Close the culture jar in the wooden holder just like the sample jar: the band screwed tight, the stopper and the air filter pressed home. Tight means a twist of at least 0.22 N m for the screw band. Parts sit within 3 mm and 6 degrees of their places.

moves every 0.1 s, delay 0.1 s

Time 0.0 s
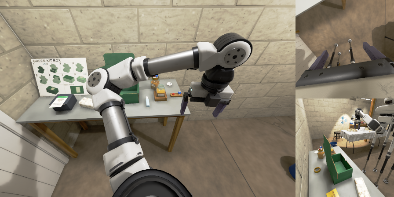C544 R548584316501600500600499491110e464557325

hold
B501499501
B504495504
B509489509
B514484513
B519479517
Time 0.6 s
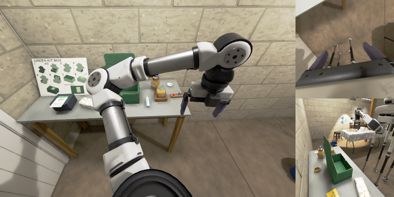C544 R548584316501600500600499491110e464557326

B522475520
B526471524
B529467527
B532464529
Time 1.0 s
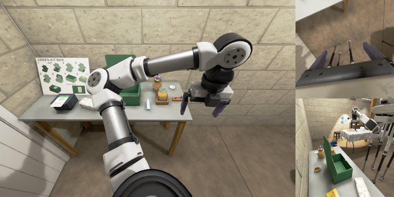C544 R548584316501600500600499491110e464557326

B534462531
B535461533
B536460534
B537459534
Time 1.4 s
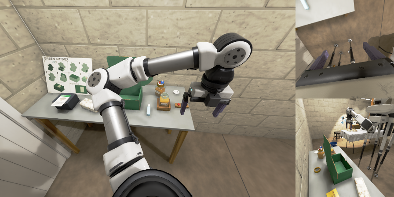C544 R548584316501600500600499491110e464557326

B538459534
B537459534
B535461533
B533463531
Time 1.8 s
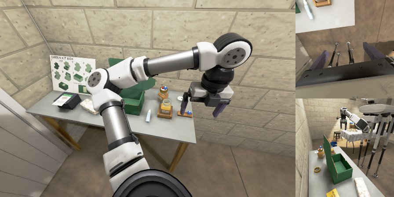C544 R548584316501600500600499491110e464557326

B531466528
B528469526
B524472523
B521476520
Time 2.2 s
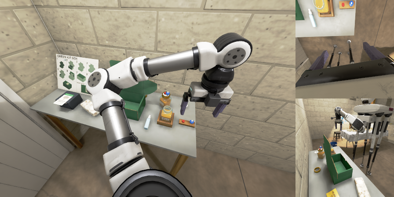C544 R548584316501600500600499491110e464557326

B517481515
B512486511
B507491507
hold
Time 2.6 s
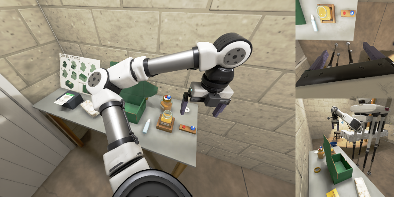C544 R548584316501600500600499491110e464557325

hold
hold
hold
hold
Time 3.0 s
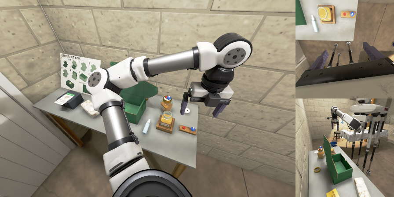C544 R548584316501600500600499491110e464557325

R505512513500500500462e496489494
R510524526500499500500e495479490
R511531535500498500500e500492497
R511534539500497500500e506510507
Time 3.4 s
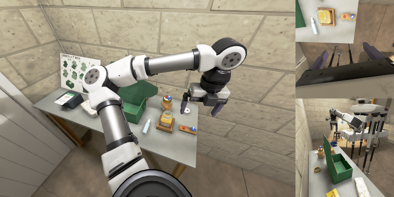C544 R551591323500600500600500492103e463553323

R512536541e509518511
R512536541501497499500
R514537541501497499500
R516538541501497500500
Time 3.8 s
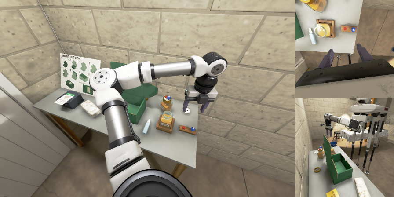C544 R556606340500600499600500496072e468561328

R518538541501497500500
R518537541501497500500
R517537541501497499500
R516538541501497499500
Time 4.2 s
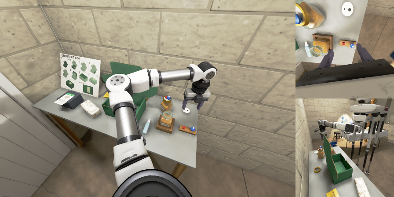C544 R563623358500600499600500500072e478569333

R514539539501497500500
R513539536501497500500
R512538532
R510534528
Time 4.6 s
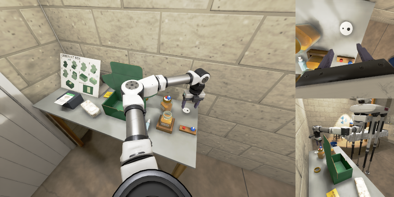C544 R569639374500600499600500504072e489578336

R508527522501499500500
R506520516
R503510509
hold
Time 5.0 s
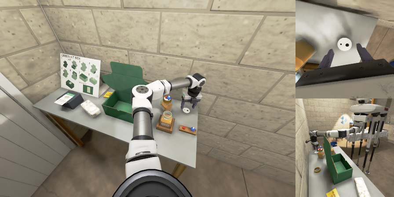C544 R572650383500600500600500505072e495583337

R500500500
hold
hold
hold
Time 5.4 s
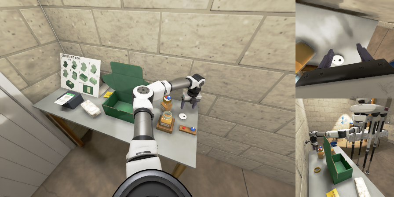C544 R572650383500600500600500505072e495583337

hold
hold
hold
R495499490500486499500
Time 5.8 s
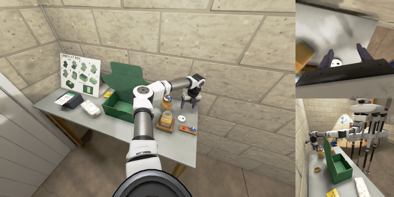C544 R572650383500600500600500505072e495583337

R489497481500471499500
R486496480500463500500
R487497482499459500500
R487498482499458500500
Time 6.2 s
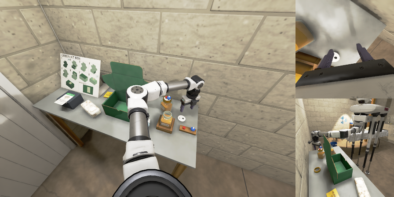C544 R568649376501600501588499547072e486581336

R488497482500458500500
R488499482500461500500
R489502483499466500500e484503496
R490507486499474500500
